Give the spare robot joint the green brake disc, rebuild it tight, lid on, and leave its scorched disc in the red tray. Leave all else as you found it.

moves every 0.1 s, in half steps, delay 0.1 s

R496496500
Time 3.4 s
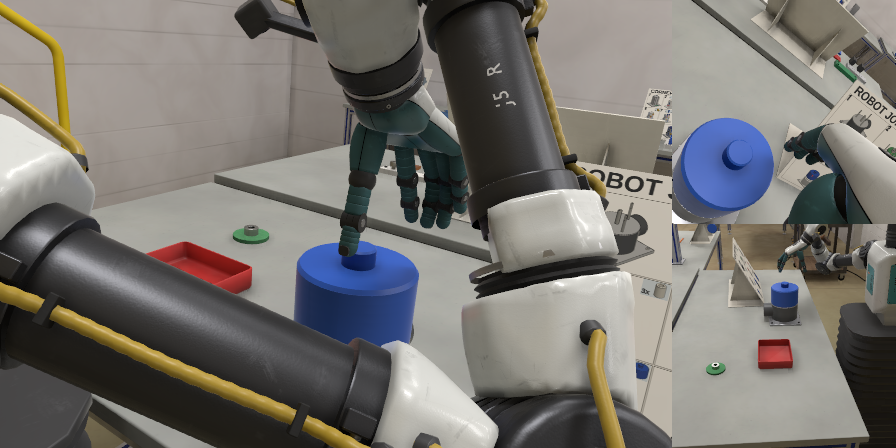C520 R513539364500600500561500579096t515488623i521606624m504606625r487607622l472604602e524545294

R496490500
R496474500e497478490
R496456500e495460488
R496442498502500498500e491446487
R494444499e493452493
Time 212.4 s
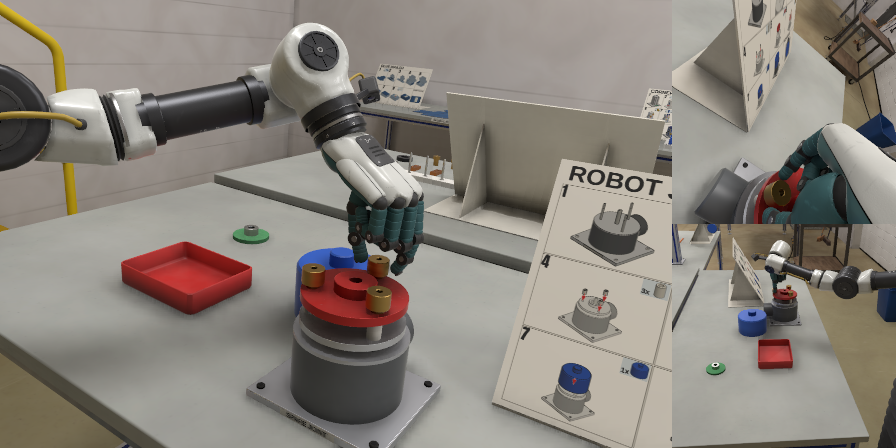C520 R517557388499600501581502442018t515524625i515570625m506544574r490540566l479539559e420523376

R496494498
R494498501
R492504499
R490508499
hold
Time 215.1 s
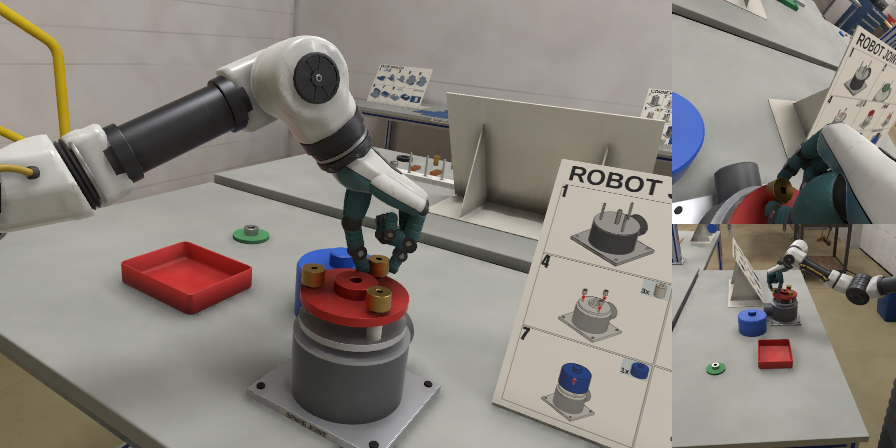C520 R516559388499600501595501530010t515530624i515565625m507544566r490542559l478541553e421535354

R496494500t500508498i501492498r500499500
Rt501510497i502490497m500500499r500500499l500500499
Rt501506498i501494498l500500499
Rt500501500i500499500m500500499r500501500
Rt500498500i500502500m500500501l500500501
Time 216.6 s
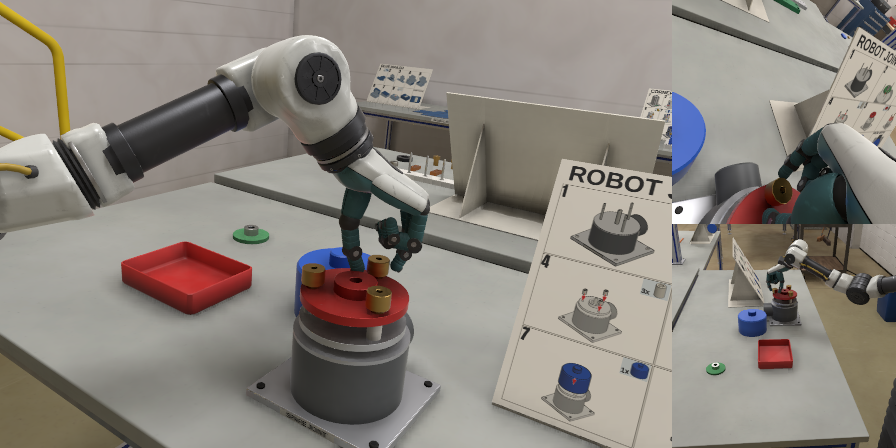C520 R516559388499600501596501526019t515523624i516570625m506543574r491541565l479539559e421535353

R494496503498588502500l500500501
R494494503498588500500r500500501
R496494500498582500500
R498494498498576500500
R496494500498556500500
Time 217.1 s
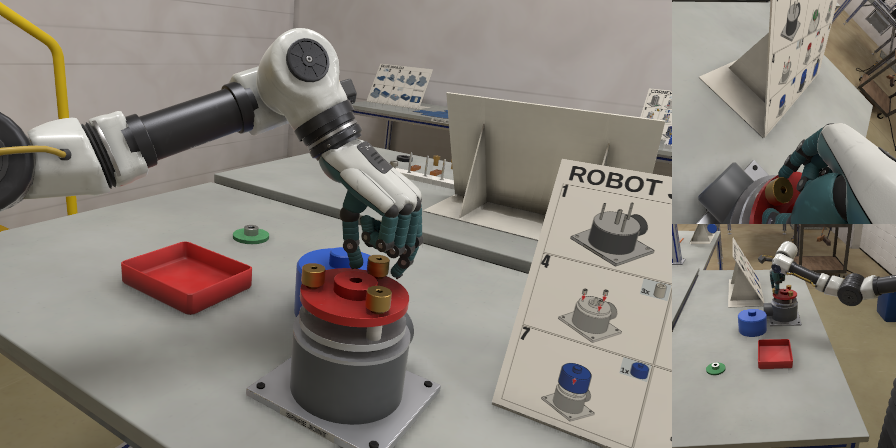C520 R516559388499600502591502458019t515523624i515570625m506543574r491541566l479539560e419531369

R494494501
hold
R496496496500502500500
hold
hold
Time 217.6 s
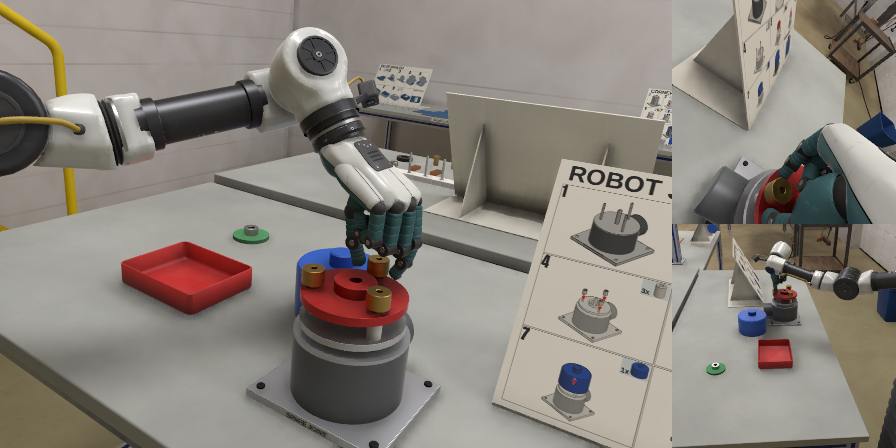C520 R516559388499600502581502441019t515523624i515570625m506543574r491541566l479539560e419524376

Rt501505500i500495500
hold
Rt500505500i500495500
Rt500503499i500497499r500500499
Rt500507498i501493498m500500498r500500498l500500498
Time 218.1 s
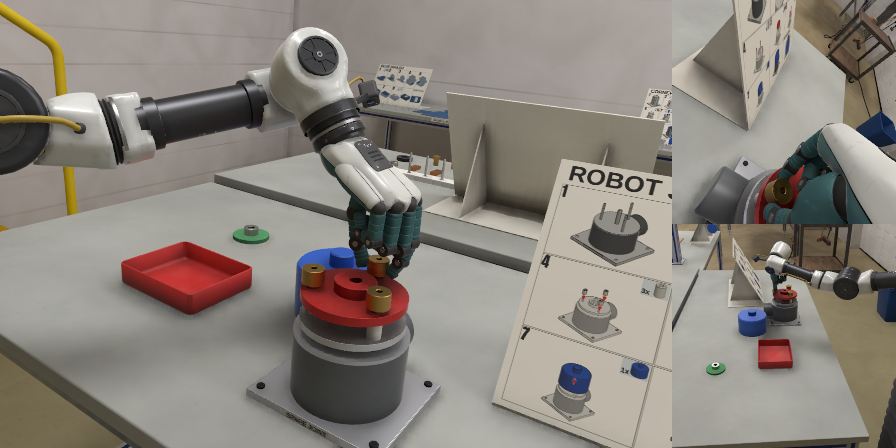C520 R516559388499600502581502441011t515529624i515566625m506543574r491541566l479539560e419523376

Rt501510497i502489497m500500497r500500497
Rm500500497r499500497l501500497
R494494501m500500497r499500497
Rm500500497r500500497l501501498
Ri501490497m500500497r500500497l500500498
R496494500500492500500m500500497l500500498
R496494500500468498500m500500497r500500497l500500498
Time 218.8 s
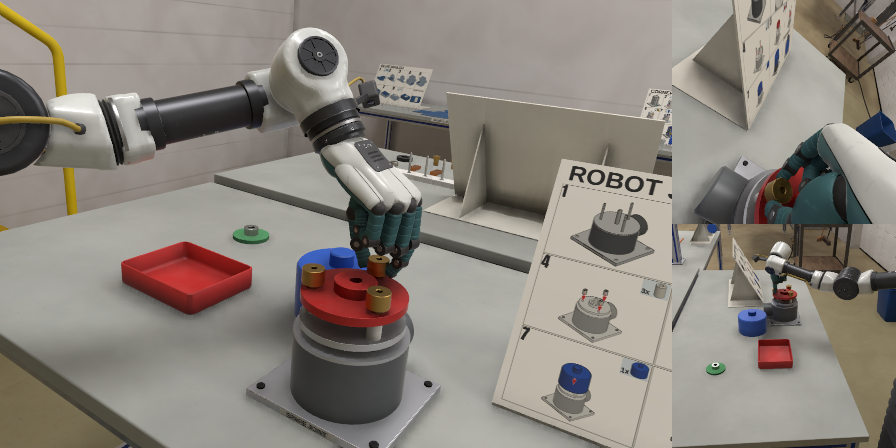C520 R516559388499600502581502441009t515530624i516564625m506544569r490541561l479540556e419524376

R496494498502442498500
R494496499502422498500m500500497r500501497l500501498
R496494498500414500500
R496494498500410498500
R496496500502410498500m500501498r500501499l500501498
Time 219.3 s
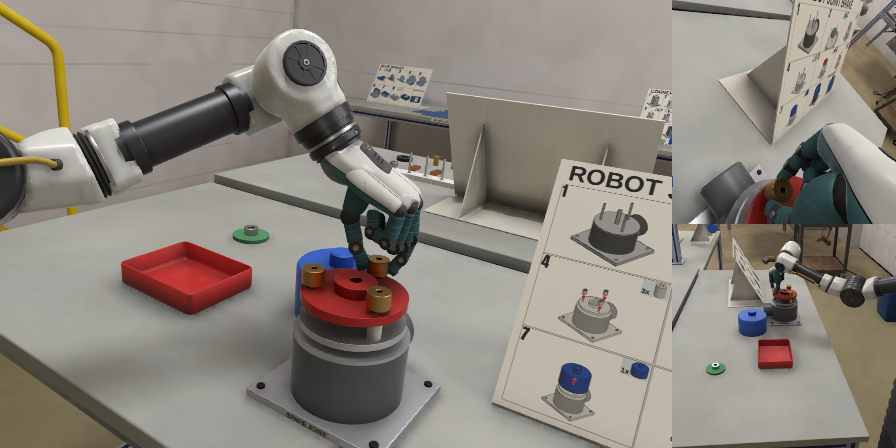C520 R516559388499600501599501486009t516531623i516564625m506544564r490541557l478541553e419534363

R496494500502432498500
R496494500502466500500
Rr499501499
hold
hold
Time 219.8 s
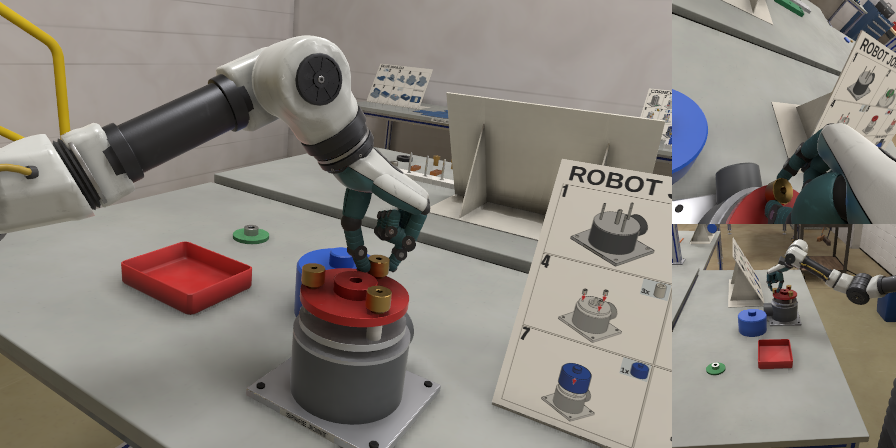C520 R516559388499600501595500532009t515531623i516564625m506545563r490542556l478542551e421535353

Rt501505499i501493498
Rt500501500i500498500
Rt500498500i500502500
Rt500497500i500504500
R496496498t500497500
hold
Rt500497500i500501500m500499505r501498504l501498504
Ri500501500m500499506r500499504l500499503
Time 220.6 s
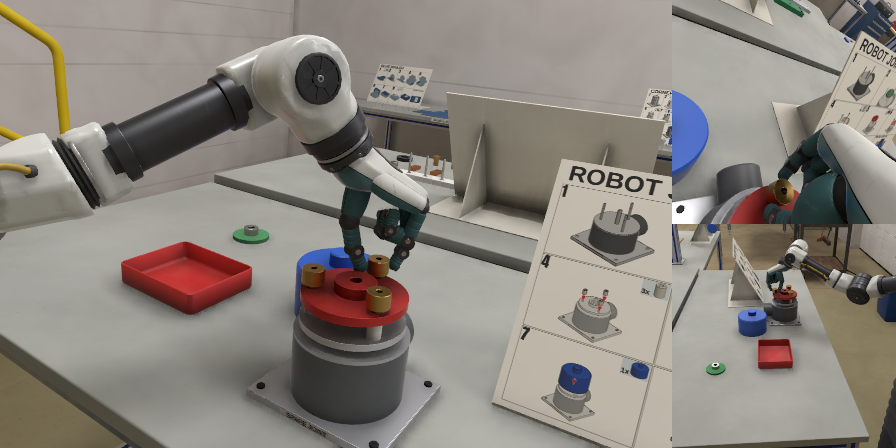C520 R516558389499600501595500532015t515527624i515568625m506545563r489543556l478542551e421535353

Rm500500506r500498507l501498506
Ri500501500m500500503
R496496500500510500500t500499500m500500502r500500504l500500503
R496496498500542500500t500499501m500500502r500500502l500500502
R496496500500572502500m500500502r500500502l500500502
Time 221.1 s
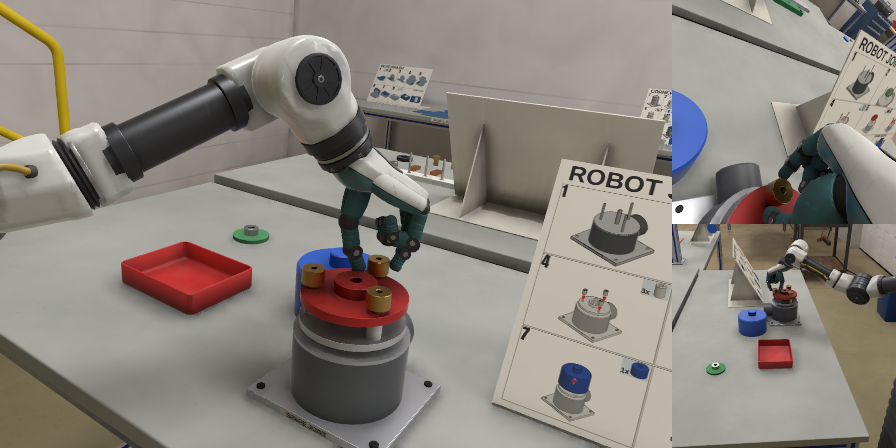C520 R516558388499600501596500530017t515525624i515570625m506544569r490540563l479539557e421535353

R496496502500588502500m500500502r500500502
R496494502498590500500m500500502
R494496501498584500500m500500502r500500501
R496494500498576500500m500500502
R496494498498556500500m500500502
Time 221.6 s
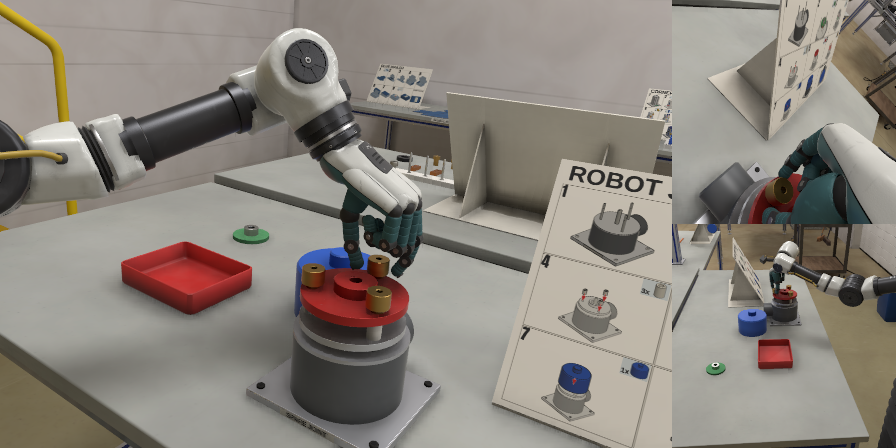C520 R516559388499600502593502464018t515524625i515570625m506543572r490540566l478539559e419531369

R496494498498528500500
hold
hold
hold
R494496501t500506500i499496500
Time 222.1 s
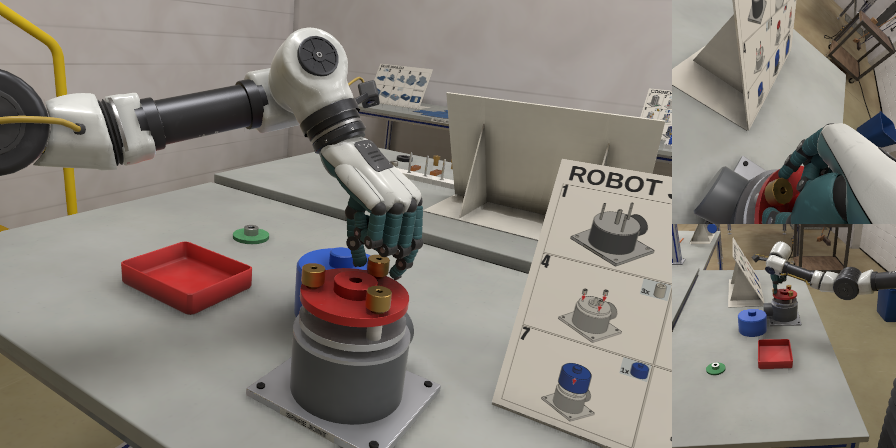C520 R516559388499600502581502442018t515524625i515570625m506543574r490540566l478539559e419524376

hold
Ri500496500
Ri500499500
Rt500505499i501495499m500500499r500500499
Rt501509497i502491498m500500497r500500497l501500497
Rt501511496i502489497
Rt501510497m500500497r500500497
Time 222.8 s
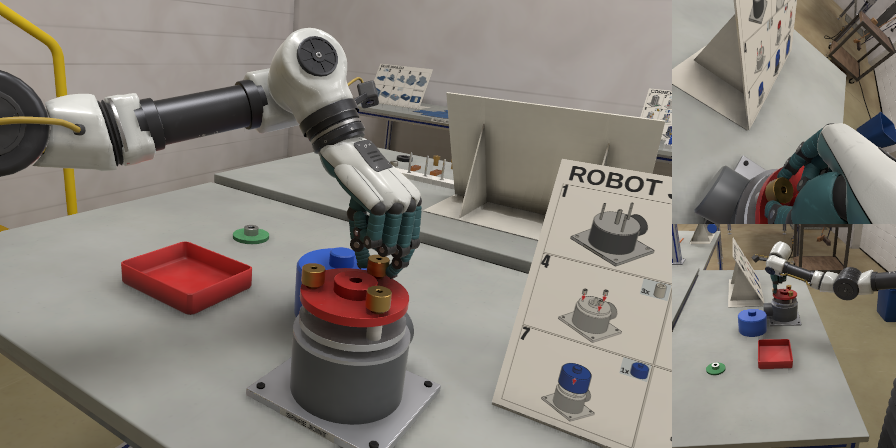C520 R516559388499600502581502442009t515531624i515566625m507543573r490540565l479539559e419524376

Ri501490497m500500497r500500497l501500498
Rm500500497l500500498
R496494498500494500500m500500497r500500497l500500498
R496494498500468500500m500500497l500500498
R496492498502442498500m500500497r500501497l500501498
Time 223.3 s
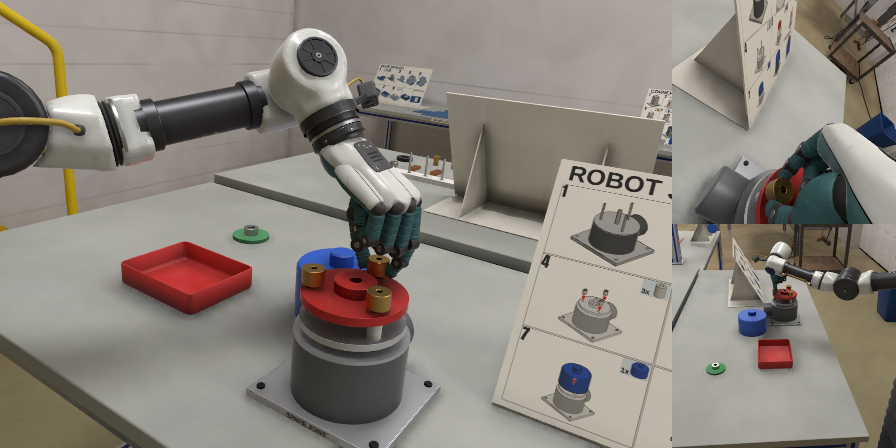C520 R516559388499600502582502443008t515531624i516565625m507543568r490540561l479539555e419524375

R496494498502422498500
R496494498502414498500m500500497r500501498l500501498
R496494500500410498500
R496494500502410498500m500501498r500501498l500501499
R496494500502432500500
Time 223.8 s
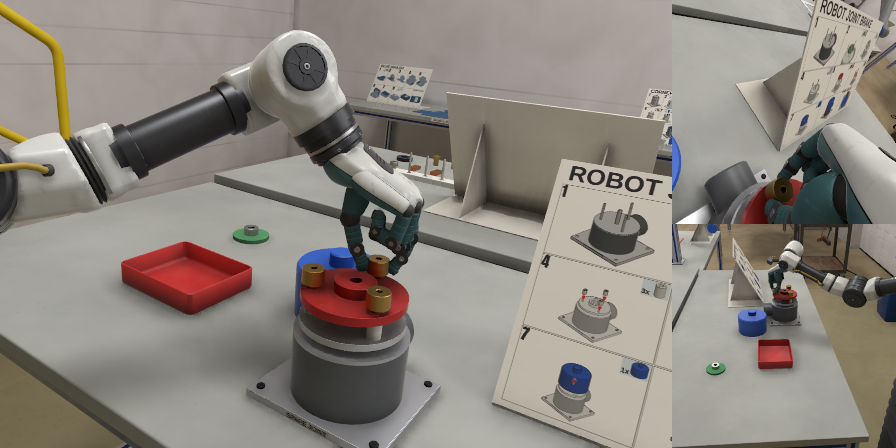C520 R516559388499600501600501502008t516531624i515565625m507544564r490541558l478541552e420535359

R496494500502468500500
Rm500501500r500502499
hold
hold
Rt501507499i501494499
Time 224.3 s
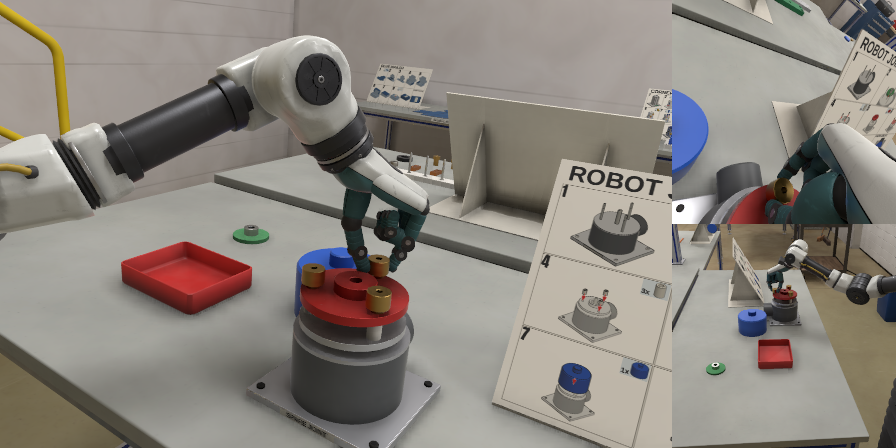C520 R516559388499600501595501531009t515531624i515565625m507545563r490543556l478541551e421535353

Rt500502500i500498500r500499500
Rt500499500i500502500
Rt500496500i500503500
Ri500503500
Ri500502500
Rt500497500m500499504r500500503l500499501
Rt500497500m500498507r500499504l501498505
Rt500497500i500501500m500498507r500497505l500499504
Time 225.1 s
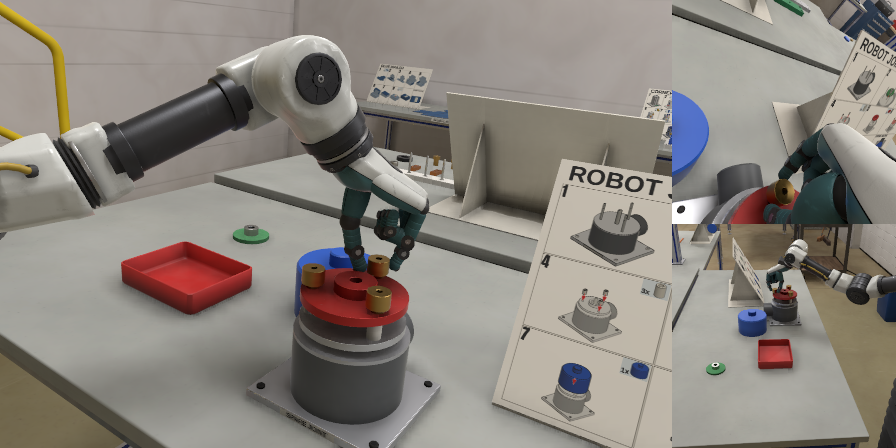C520 R516558389499600501595501531015t515527624i515569625m507545564r490542556l478541551e421535353

Rm499500506r500498506l500499503
Rm500500502l500500502
Rm500500502r500501503
R496496498500510500500m500500502r500500502l500500502
R496498498500540500500
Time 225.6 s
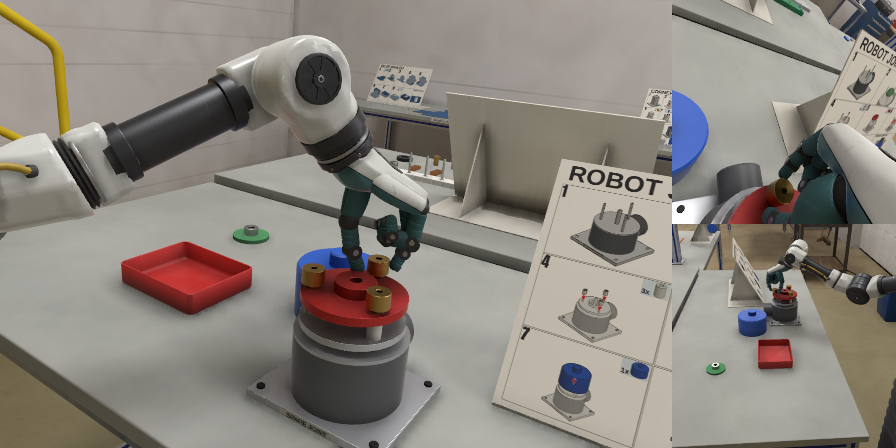C520 R516559389499600501595501531018t515524624i515570625m507543571r490540564l478540557e421535353

R494498501500572500500m500501502l500500502
R494496501500588500500
R496494500498590500500r500500501
R496494498498588502500
R496494500498580502500l501499501
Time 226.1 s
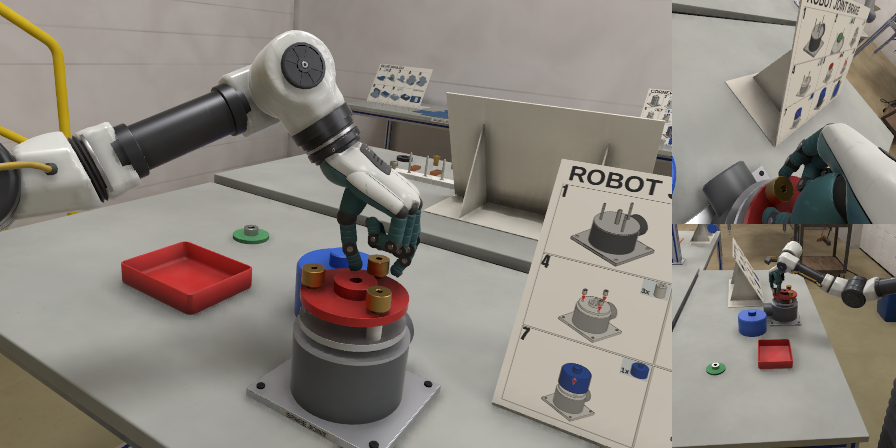C520 R516559388499600502597501476018t515524624i515570625m507544574r491540566l478540559e419534365

R494494501498554500500
hold
hold
hold
R496494498
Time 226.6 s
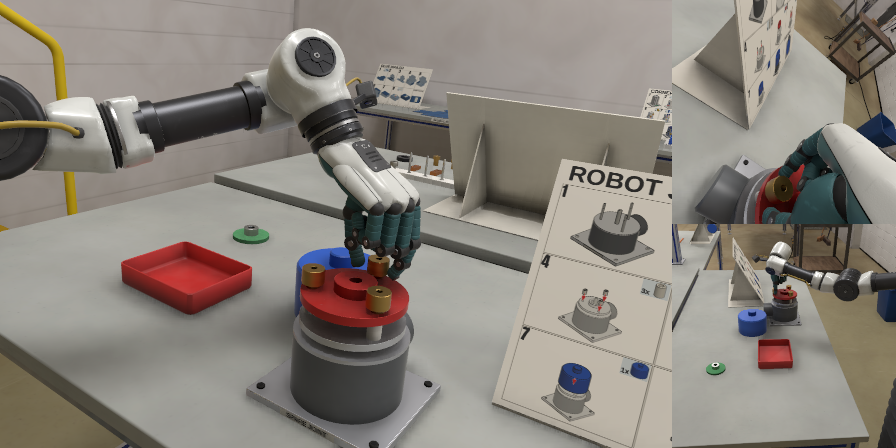C520 R516559388499600502581502442018t515524624i515570625m507544574r491540566l479539560e419525375

hold
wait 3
Rt500505500i500496500
hold
Ri500496500
Rt500499500i499500500
